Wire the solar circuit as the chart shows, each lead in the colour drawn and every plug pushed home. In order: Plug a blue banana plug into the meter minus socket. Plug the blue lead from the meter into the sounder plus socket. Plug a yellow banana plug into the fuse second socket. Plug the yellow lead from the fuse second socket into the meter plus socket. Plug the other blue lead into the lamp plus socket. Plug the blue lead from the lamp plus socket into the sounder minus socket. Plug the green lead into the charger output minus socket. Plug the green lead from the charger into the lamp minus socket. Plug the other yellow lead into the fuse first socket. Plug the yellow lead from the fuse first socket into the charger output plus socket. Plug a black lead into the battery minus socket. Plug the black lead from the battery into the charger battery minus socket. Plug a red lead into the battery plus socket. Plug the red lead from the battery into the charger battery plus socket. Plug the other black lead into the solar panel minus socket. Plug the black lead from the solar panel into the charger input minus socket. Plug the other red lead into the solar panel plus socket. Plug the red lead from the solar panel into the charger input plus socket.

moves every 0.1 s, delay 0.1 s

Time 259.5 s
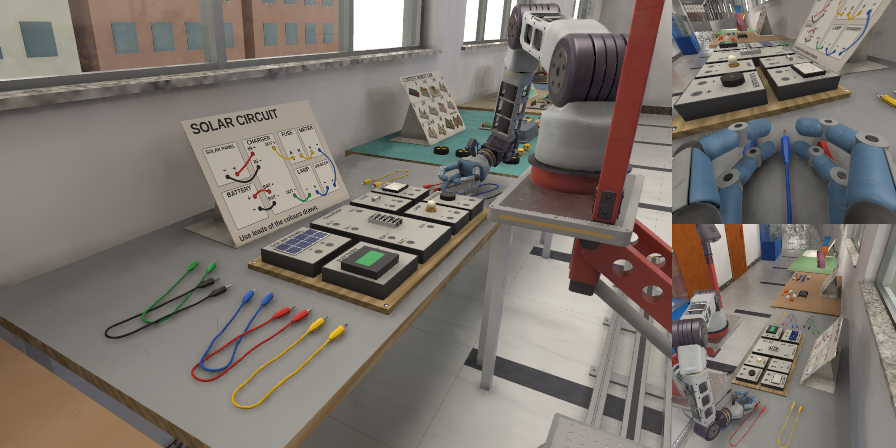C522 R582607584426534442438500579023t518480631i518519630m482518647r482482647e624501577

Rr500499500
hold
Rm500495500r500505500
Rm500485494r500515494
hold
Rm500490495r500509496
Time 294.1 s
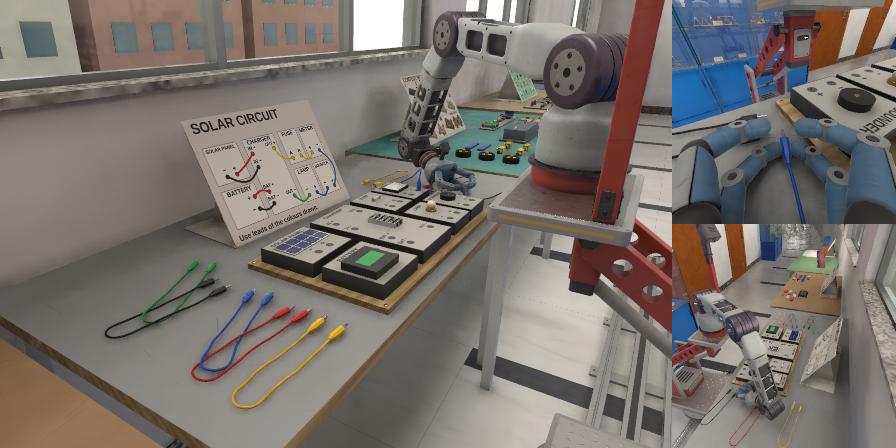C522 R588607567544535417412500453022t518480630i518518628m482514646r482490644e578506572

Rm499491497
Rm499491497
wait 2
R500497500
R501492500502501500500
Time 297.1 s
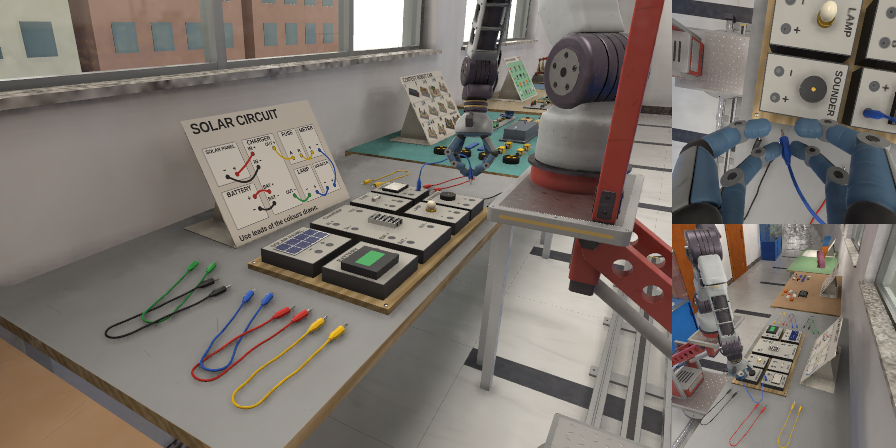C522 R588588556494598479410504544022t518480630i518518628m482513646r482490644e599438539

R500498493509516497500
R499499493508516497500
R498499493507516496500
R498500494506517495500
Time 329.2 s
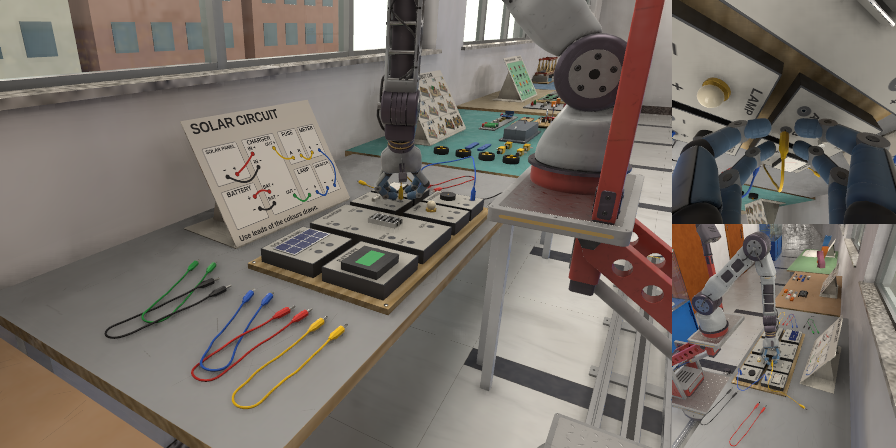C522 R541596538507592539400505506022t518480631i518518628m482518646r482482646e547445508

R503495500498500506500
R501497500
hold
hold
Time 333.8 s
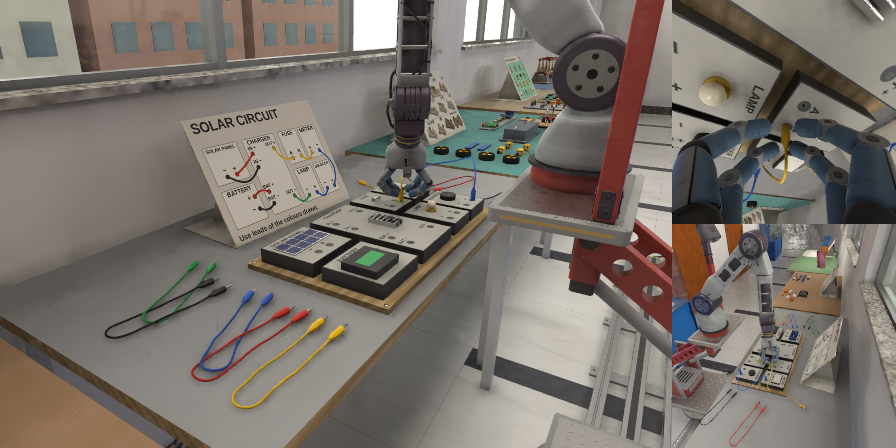C522 R542596538502593537400500506022t518480630i518518628m482515646r482485645e550444510

Rm500502501r500498502
Rm500499501
hold
Rr500501500
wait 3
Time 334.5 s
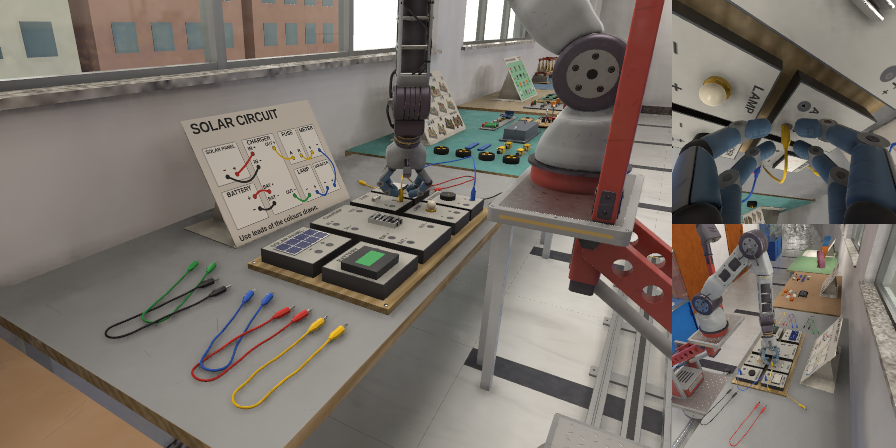C522 R542596538502593537400500506022t518480631i518518628m482518647r482482647e550444510

hold
R499494498
R499488497500501500500
R500480496500502500500
R500476496500504501500
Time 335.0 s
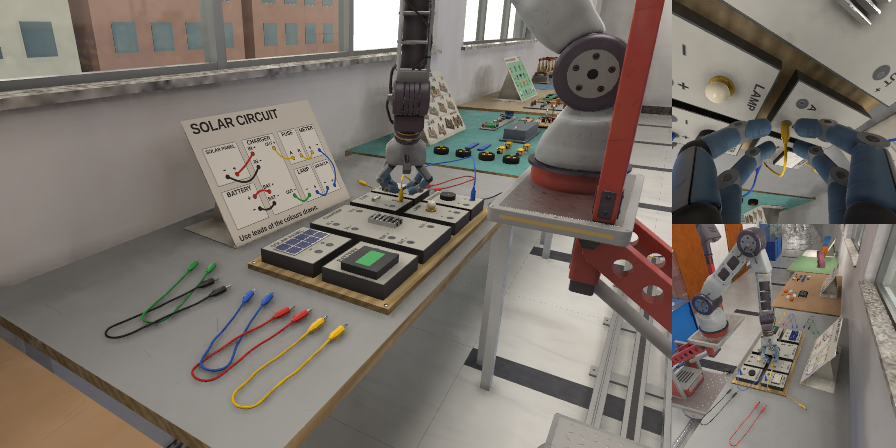C522 R542592537502593537400500507022t518480630i518518628m482518647r482482647e553440507

R500474497499508504500
R499477500497513506500
R499481503497515506500
R499485505497516507500
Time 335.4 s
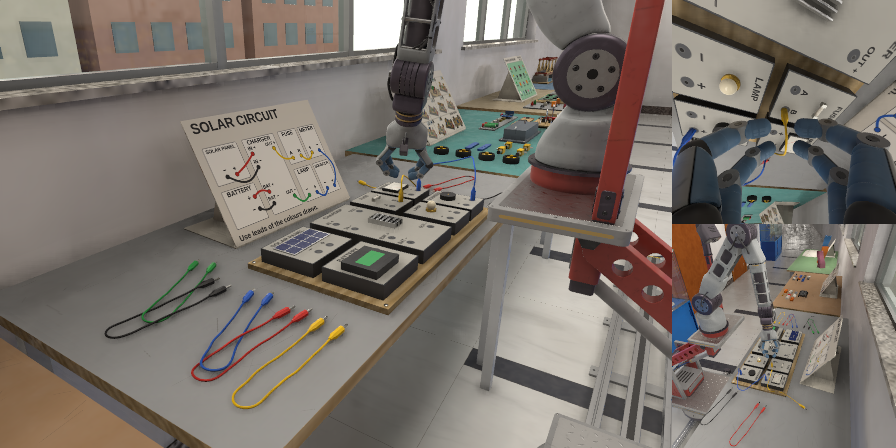C522 R542582537501594535403493522022t518480630i518518628m482518647r482482647e562432503

R498489506497516507500
R498490508498516508500
R497491508498515508500
R498490508498515508500
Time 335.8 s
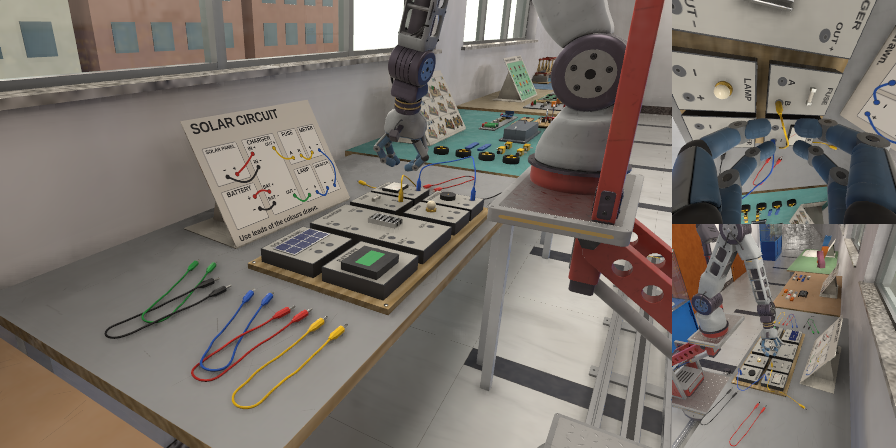C522 R541578539499595531411484544022t518480630i518518628m482518647r482482647e568429503

R496490509497515508500
R496489510498515508500
R496489511498515508500
R496489510498515508500
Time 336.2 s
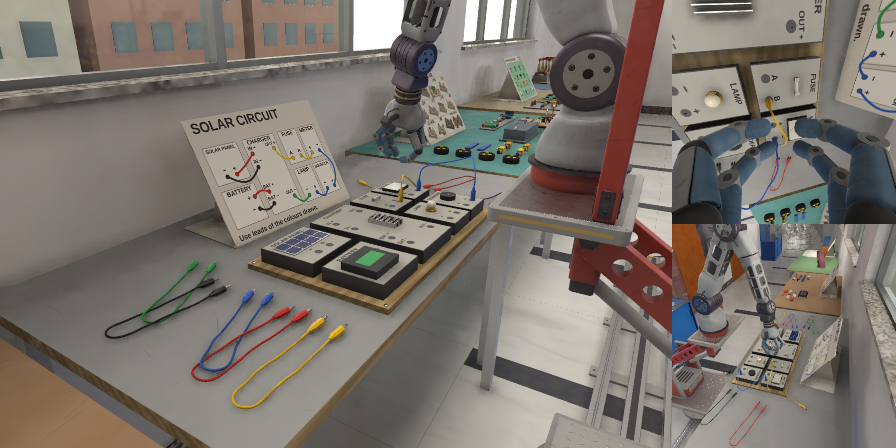C522 R539573543494596529425477562022t518480630i518518628m482518647r482482647e573426503

R497490510498513508500
R497491508499511507500
R498494506499508505500
R498495504500506503500
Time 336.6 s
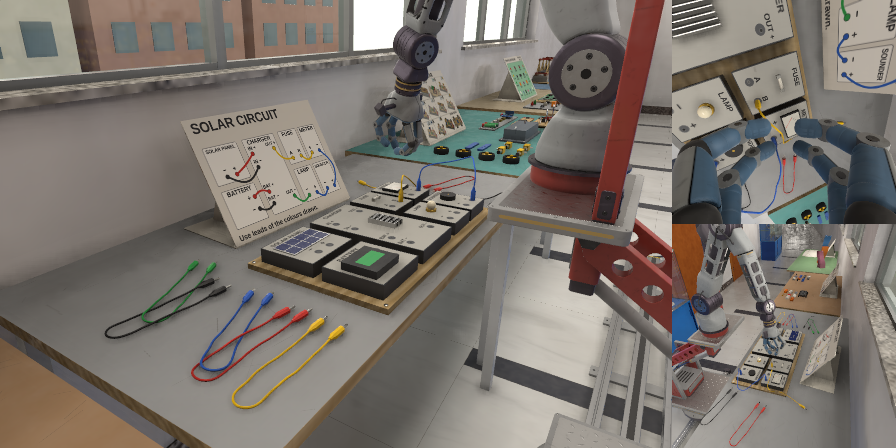C522 R538570547490595528438472573022t518480630i518518628m482518647r482482647e576425503

R499497502500503502500
hold
hold
hold
R498502502499502502500
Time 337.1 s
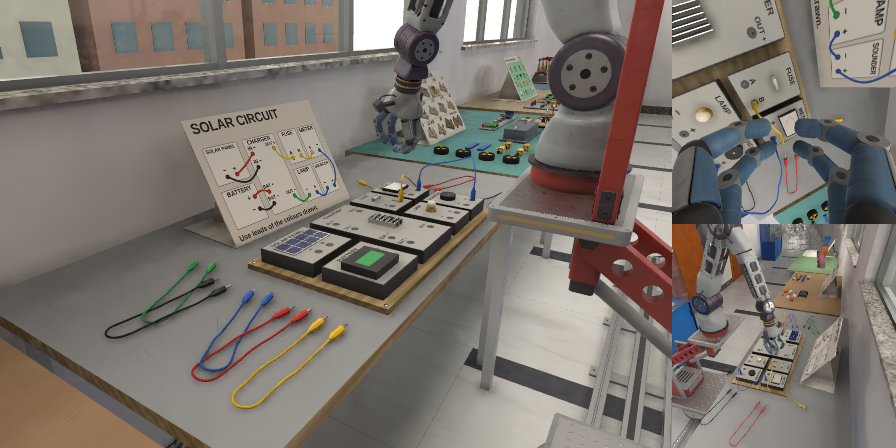C522 R538569547489595528441471575022t518480630i518518628m482518647r482482647e577425503

R492505506496508507500
R483508513493517514500
R475510524490526521500
R471509537490533528500
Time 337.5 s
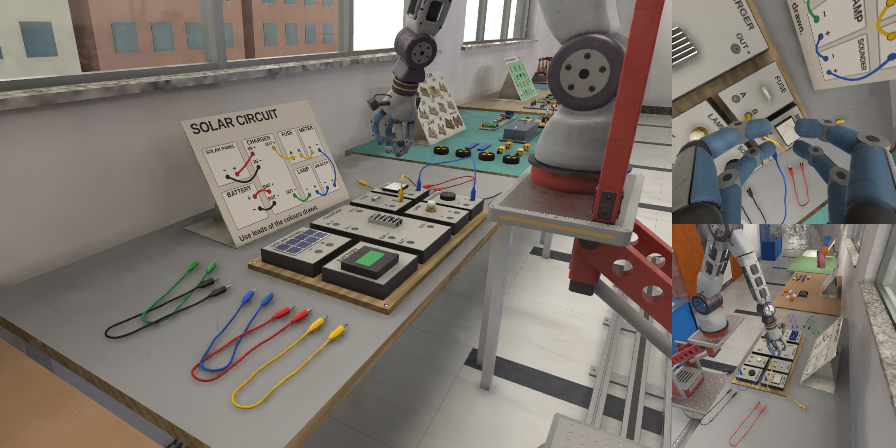C522 R531572552478595523464470588022t518480630i518518628m482518647r482482647e575427509

R471504553491537532500
R476498566494538533500
R485495571496536532500
R495493568499532528500
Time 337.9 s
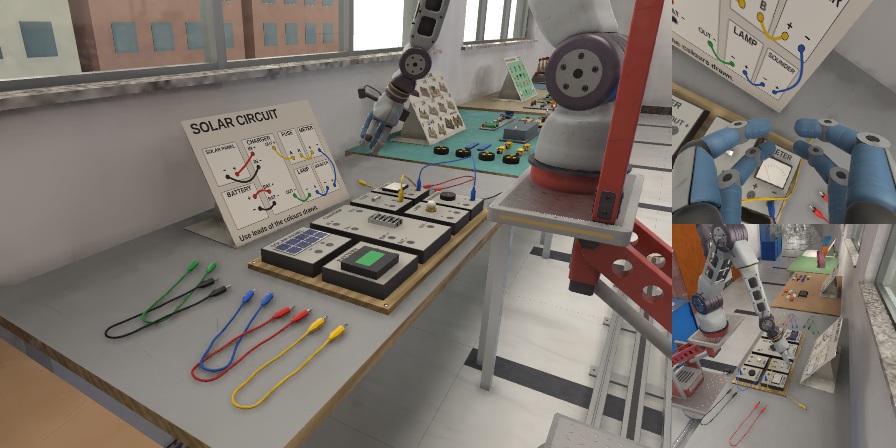C522 R520572576452582532524477594022t518480630i518518628m482518647r482482647e575435524

R502493556501525521500
R504495536502516513500
R502497517502507506500
R501500504501502502500
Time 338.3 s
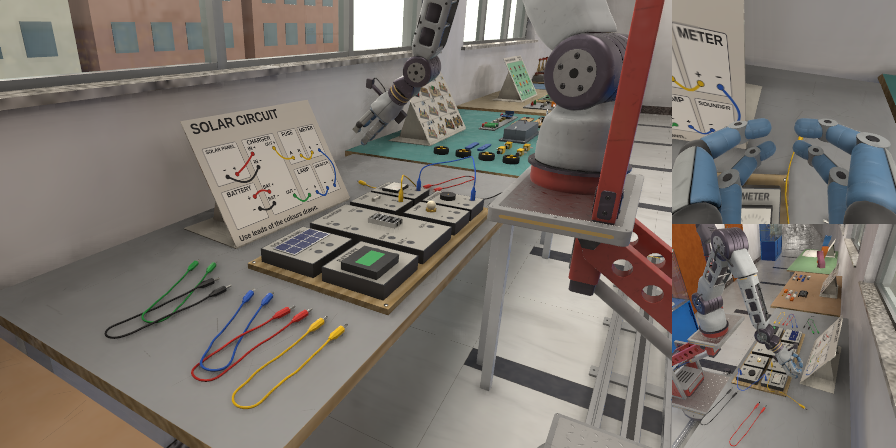C522 R521570592446571545551485585022t518480630i518518628m482518647r482482647e576439531

R500500500
hold
hold
R500503504500502501500
R500507508500503503500
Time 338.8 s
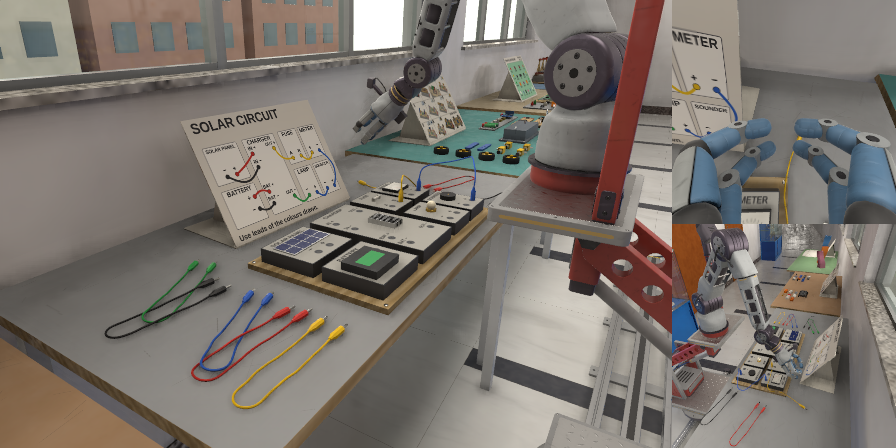C522 R521570593446570546552485584022t518480630i518518628m482518647r482482647e576440532

R501512513501505505500
R502515517501507507500
R502519522501509509500
R502523525501510511500
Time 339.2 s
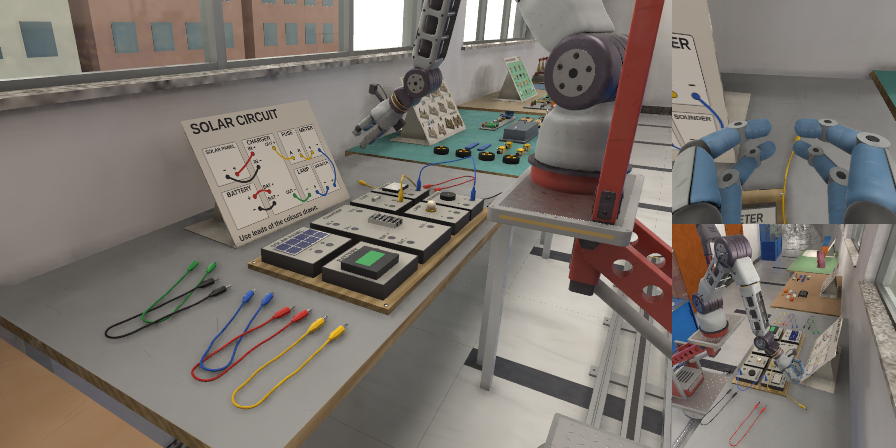C522 R521576600444565552560489579022t518480630i518518628m482518647r482482647e574447539

R501526525502510512500
R501527523503511511500
R501529518503509510500
R501531513504508509500
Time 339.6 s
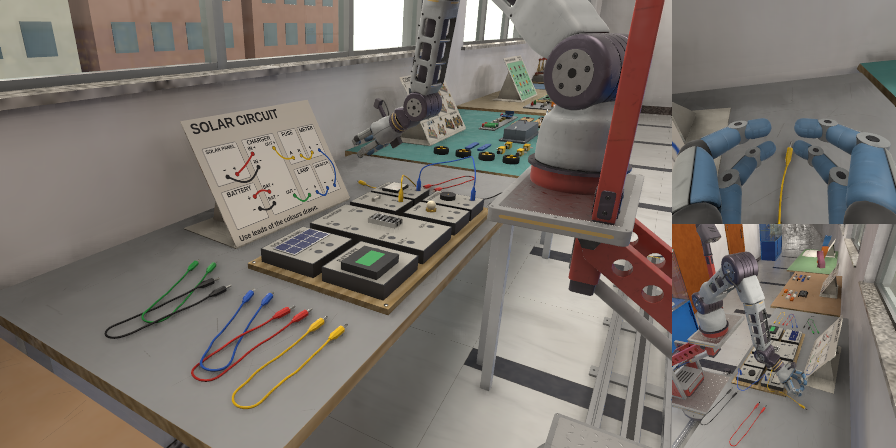C522 R521586609443555561572497570022t518480630i518518628m482518647r482482647e570461550

R501530508504506507500
R500528503504504505500
R500521502503502503500
R500516501503501502500
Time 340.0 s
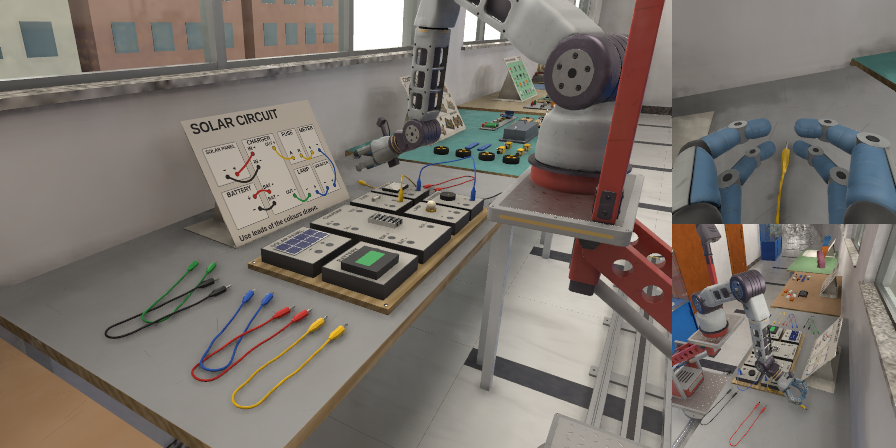C522 R521597612443547567576500565022t518480630i518518628m482518647r482482647e565475556

R500508500
hold
hold
hold
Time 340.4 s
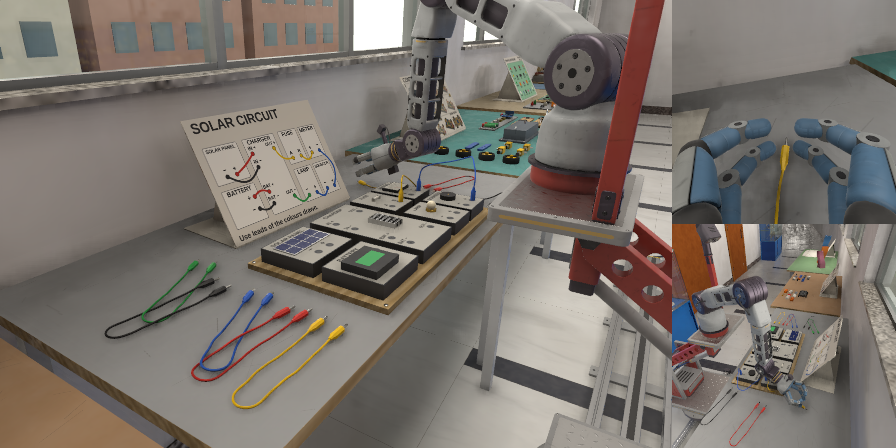C522 R521599612442545568576500565022t518480630i518518628m482518647r482482647e565477557

R500502500500501500500
R500504501
R500506501500501500500
R500506500500501500500
R500506499500502500500
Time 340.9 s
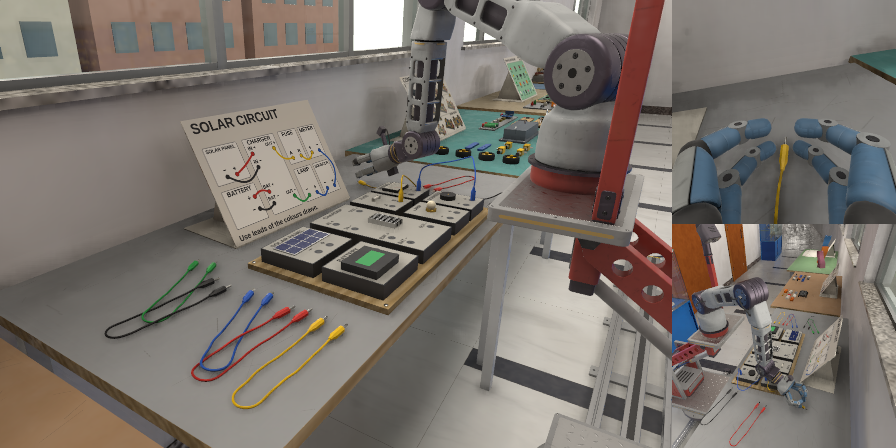C522 R521601612443545569577500564022t518480630i518518628m482518647r482482647e564479557

R500506500
R500506500500501500500
R499507500500501501500
R499507499
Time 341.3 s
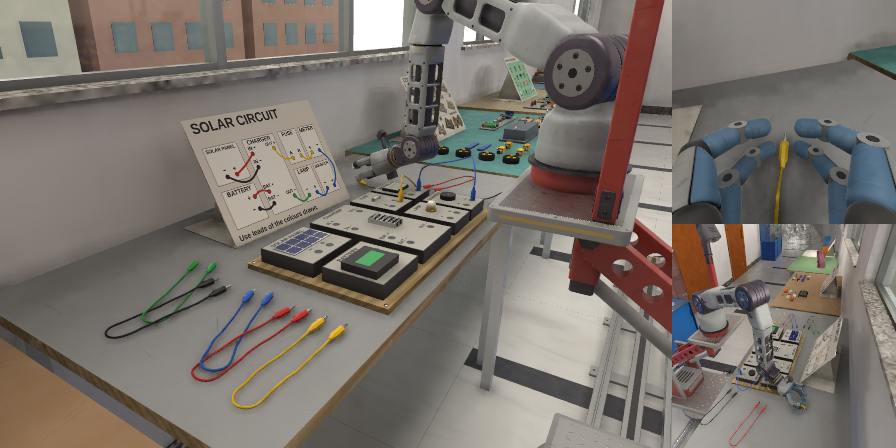C522 R521604612444545570578500562022t518480630i518518628m482518647r482482647e563482558

R499507499500502500500
R500505499
R500504500
hold
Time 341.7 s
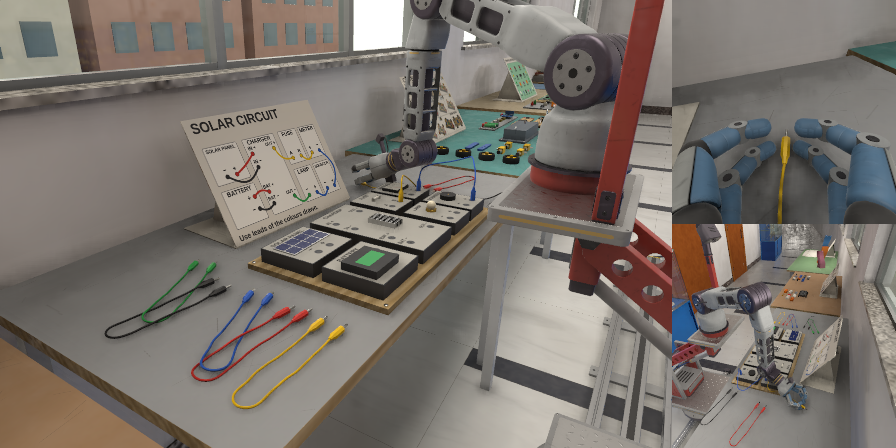C522 R521606612446545571579500561022t518480630i518518628m482518647r482482647e561484558

R500502500
R500502500
R500503500
hold
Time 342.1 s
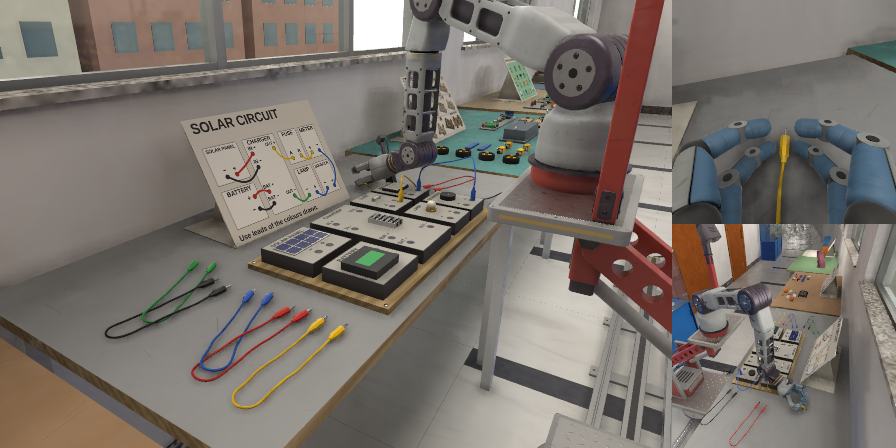C522 R521607612446545571579500561022t518480630i518518628m482518647r482482647e561485558

R500502499
R500502499
R500503500
R500500500
R500500500500500500500
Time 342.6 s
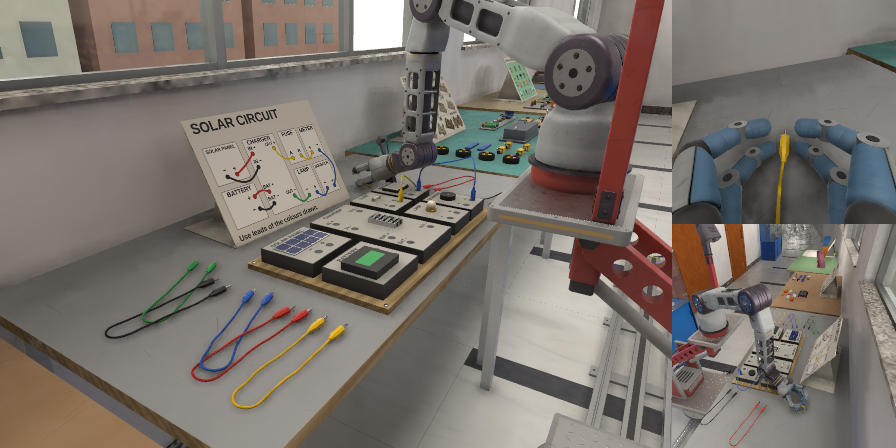C522 R521607612446545571579500561022t518480630i518518628m482518647r482482647e561485558

Rm500500499
hold
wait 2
Rm500500501
R500501500
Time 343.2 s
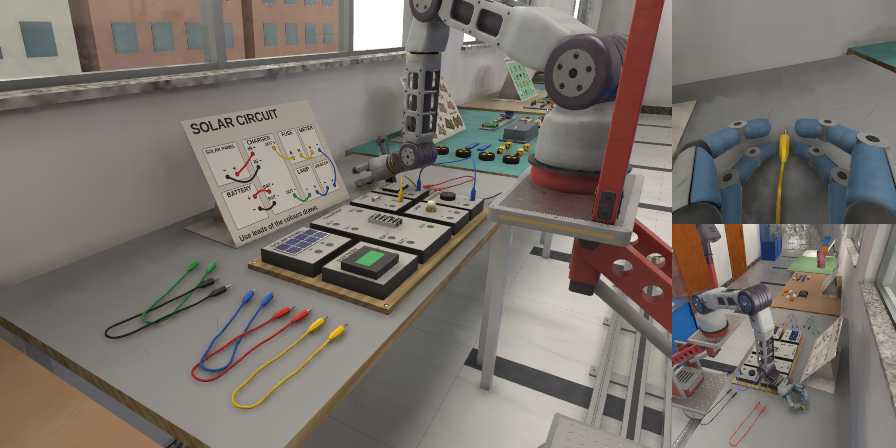C522 R521607612445545571579500561022t518480630i518518628m482518646r482482646e561485558

R500502500
hold
Rr500500501
hold
hold
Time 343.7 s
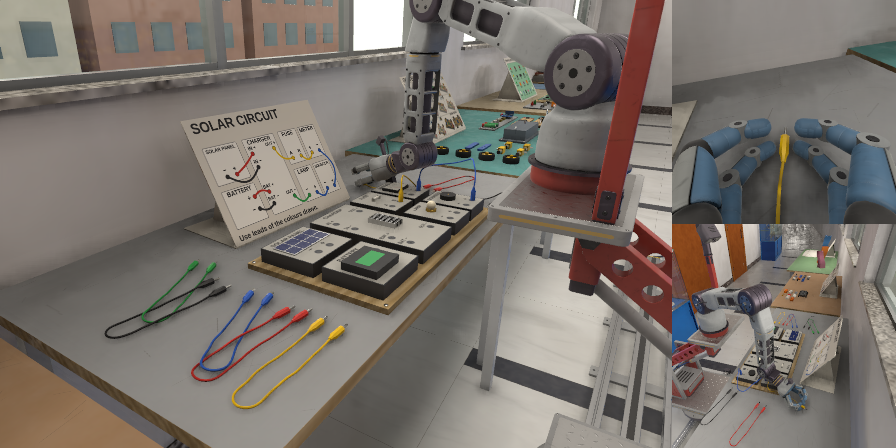C522 R521607612445544571579500561022t518480631i518518628m482518647r482482647e561485558

hold
Rr500499500
Rm500493500r500506500
Rm500485494r500515494
hold
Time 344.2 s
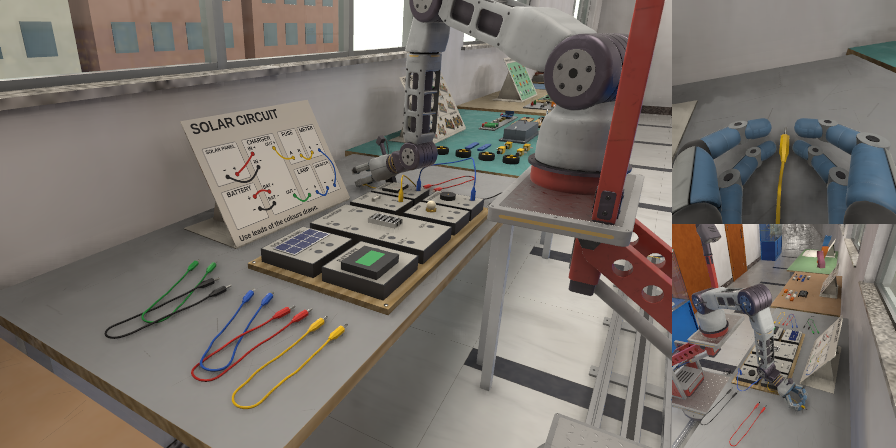C522 R521607612445544571579500561022t518480631i518518628m482513646r482486647e561485558

Rm500490495
R501502500r500509496
hold
hold
Rr499509497
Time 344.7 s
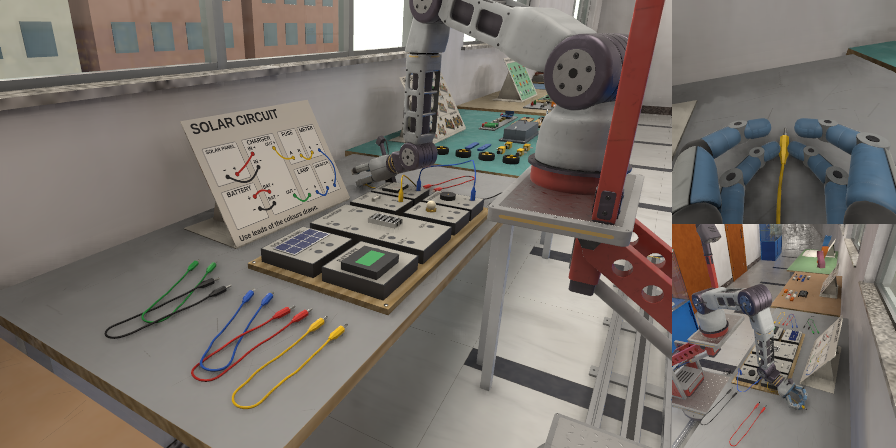C522 R521607612445544571579500561022t518480630i518518628m482511645r482488645e561486558

Rr499509497
Rr499509497
Rr499509497
Rr499508497
Rr499508497
Rm501492497r499508497
R500499500500500499500m501492497r499508497
R501494500502500497500m501492497r499508497
R500488499503499495500m501492497r498508497
R499485497504499492500m501492497r498508497
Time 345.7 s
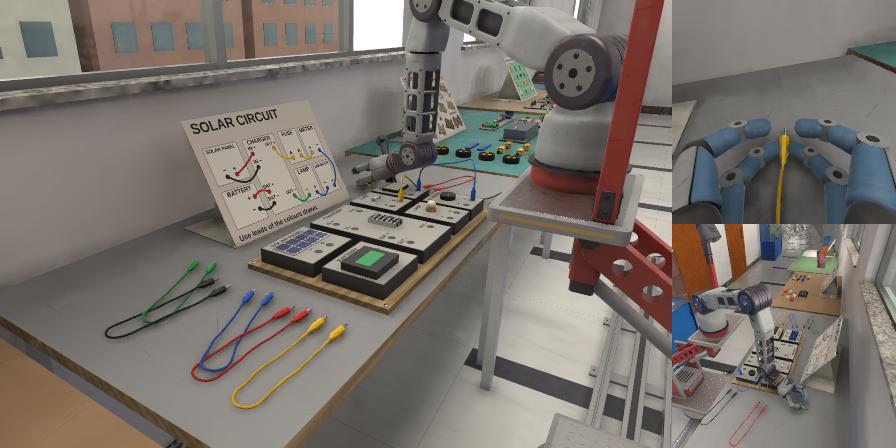C522 R522606612446545572579497561022t518480630i518518628m482511645r482488645e561483557

R499483495506499489500m501492497r498508497
R499484493507498486500m501492497r498508497
R499485492507498484500m501492497r498508497
R499487491507498483500m501492497r498508497
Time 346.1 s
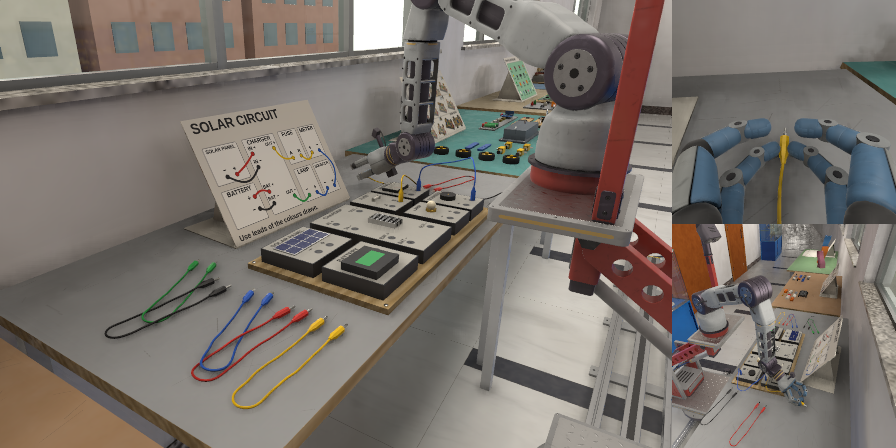C522 R521600610452547574576480562022t518480630i518518628m482511645r482488645e558476552

R499489490507497483500
R500490489507497483500
R500491488506497483500
R500490488505497483500
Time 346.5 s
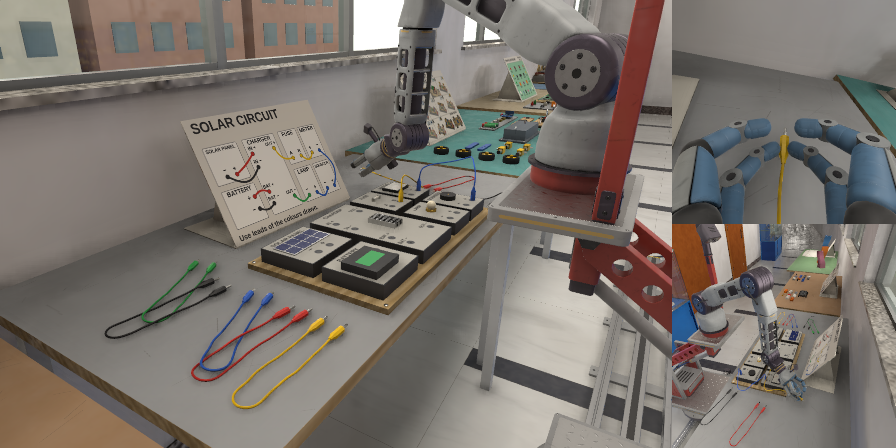C522 R522595606460550577566456562022t518480630i518518628m482511645r482488645e555470546

R501490488505497483500
R501490487504497483500
R502491485504496482500
R502491483503496482500
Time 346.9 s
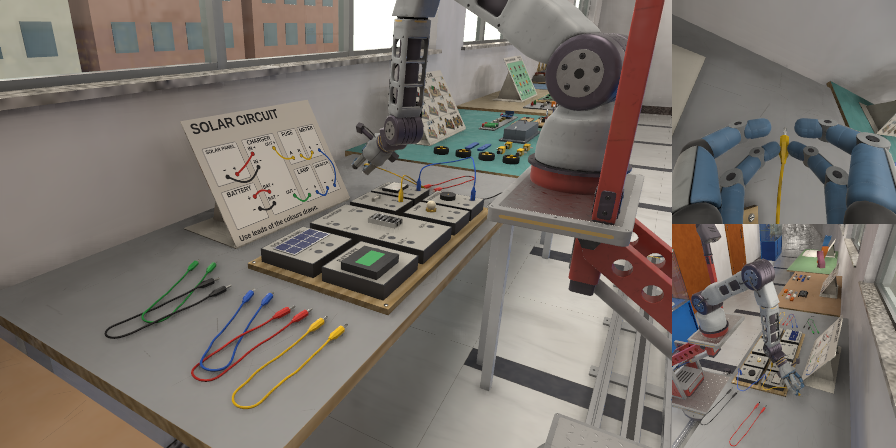C522 R522591601469553579550438561022t518480630i518518628m482511645r482488645e552464539

R502491484503496482500
R502491484502496483500
R504492485502496483500
R505493485501496482500
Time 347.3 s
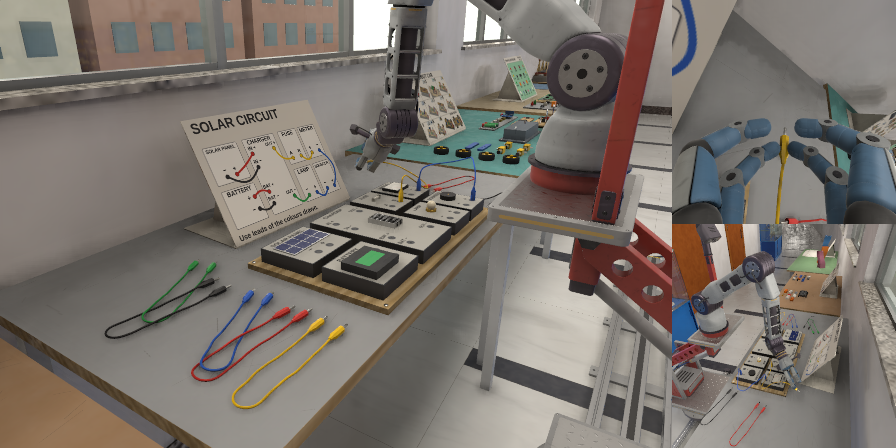C522 R524588594477556580529426560022t518480630i518518628m482511645r482488645e550459532

R507494486500496482500
R508494487500496482500
R508495488500496482500
R508496488499496482500
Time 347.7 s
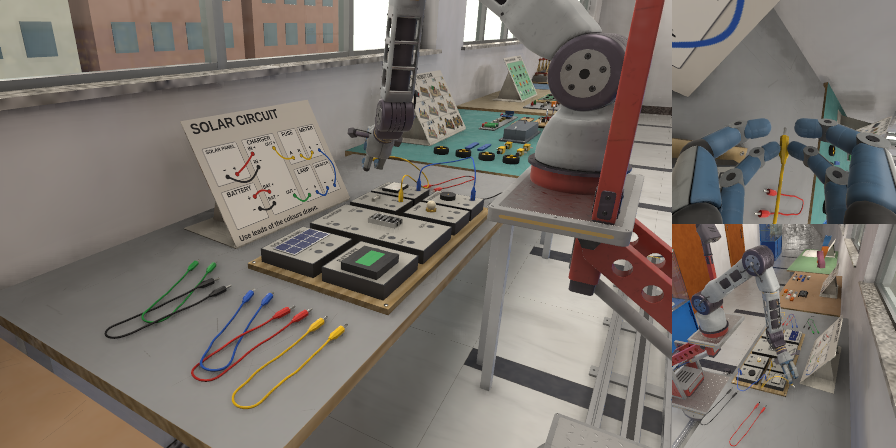C522 R527585588487560579506421561022t518480630i518518628m482511645r482488645e549455526

R509496487498496482500
R509496486497496483500
R508497486496495483500
R508498485495495483500
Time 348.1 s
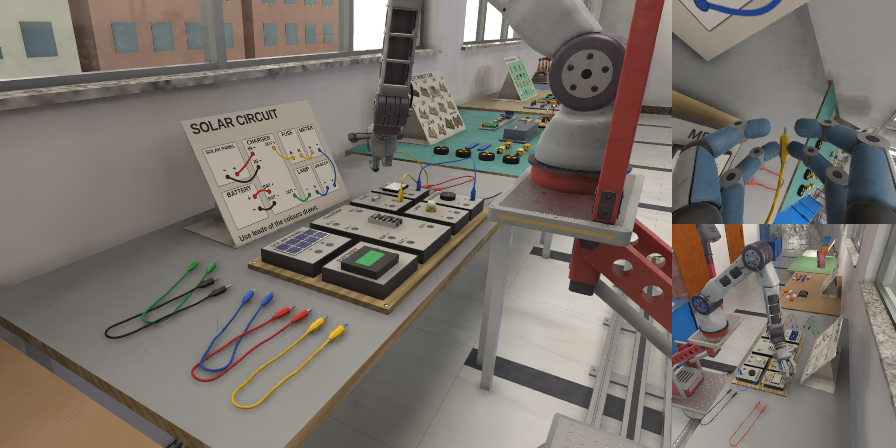C522 R531584583498564577483424562022t518480630i518518628m482511645r482488645e549451522

R507498483495494483500
R506499482494494484500
R506498482493494484500
R505497481493494485500
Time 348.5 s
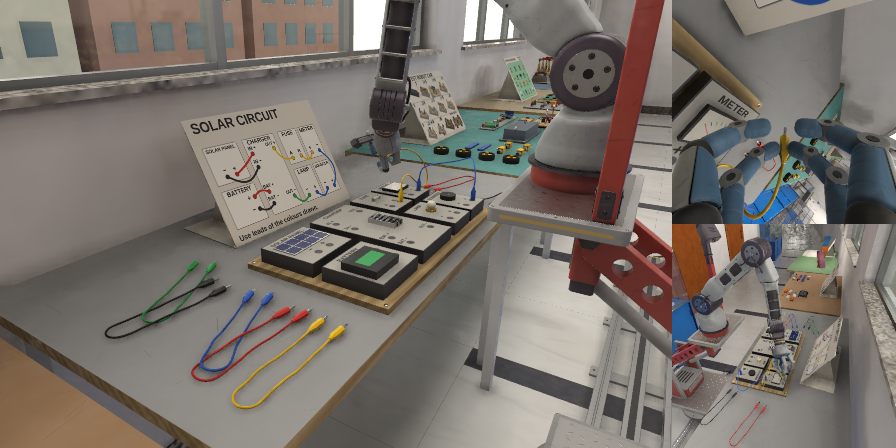C522 R534583576506569572461435565022t518480630i518518628m482511645r482488645e549448517

R505498481492493485500
R504500481491492486500
R505501481491492486500
R507502482490493486500
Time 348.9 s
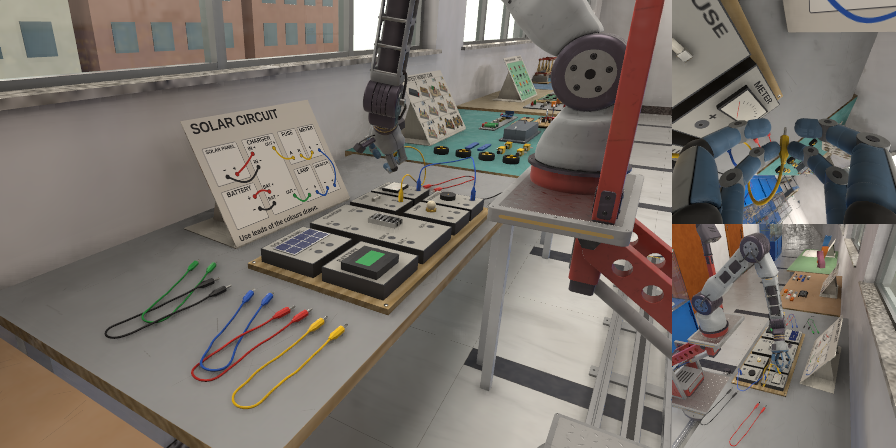C522 R536583568514574566442452566022t518480630i518518628m482511645r482488645e549445513

R509503483489493487500
R512503485488493488500
R513504486487493489500
R514505487487494489500
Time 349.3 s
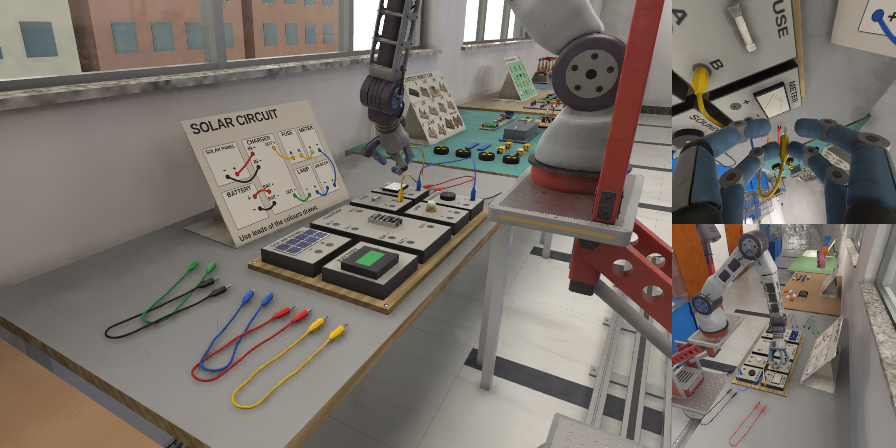C522 R540584561522580556429474565022t518480630i518518628m482511645r482488645e551443512

R513506487486493490500
R512507487485493491500
R509509488486493493500
R506513490488493495500
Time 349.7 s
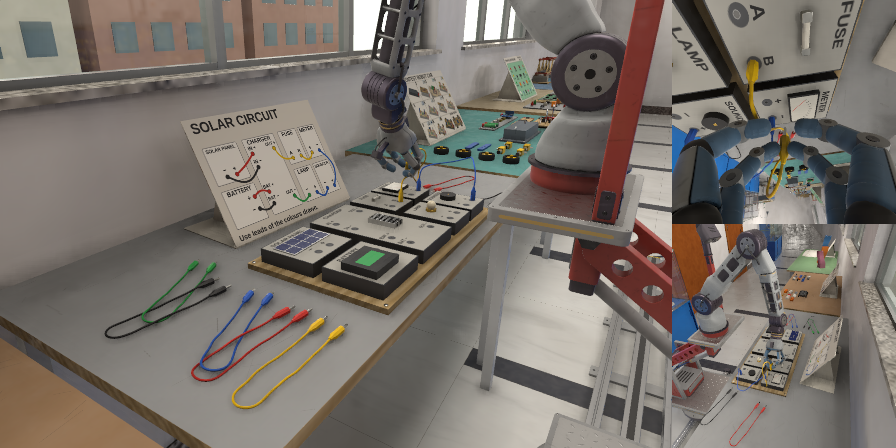C522 R546587555528586542421496561022t518480630i518518628m482511645r482488645e552443513

R504516492490494497500
R503516494493497498500
R502512496496498499500
R501507498
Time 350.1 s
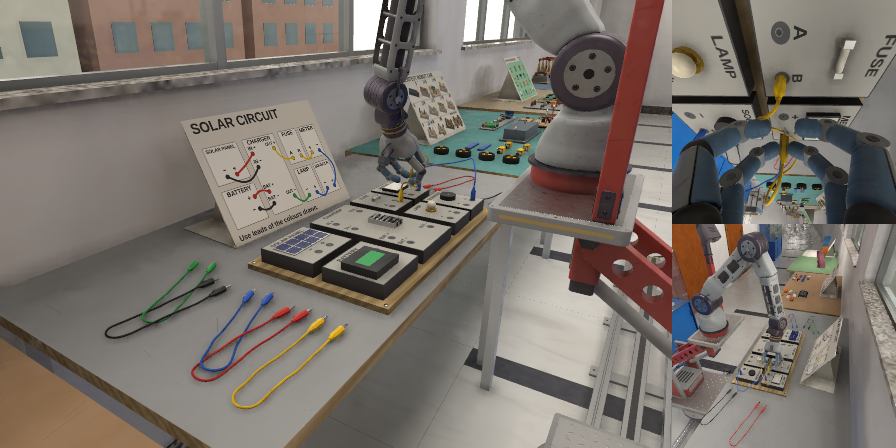C522 R547593552529589534417507555022t518480630i518518628m482511645r482488645e550446516

hold
hold
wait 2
R500502500501500500500
R500503500502500500500
